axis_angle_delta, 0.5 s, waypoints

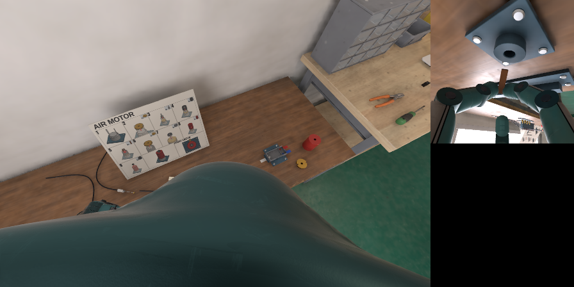R -21 478 47, -62 15 -77, -47 -85 21, 30, tips 0 -14 152, 8 5 153, -39 23 153. Base. Camera 91 9 840, 44 6 -90, 14 -99 0

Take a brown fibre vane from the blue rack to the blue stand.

position: 0.0 0.0 -0.9; rotation: 0.41 -0.91 0.03 0.1; gripper: 1.5; thumb: 0.0 0.3 0.0; index: -0.4 -0.2 -0.2; middle: 0.0 0.0 0.0
base: 0.0 0.0 0.0
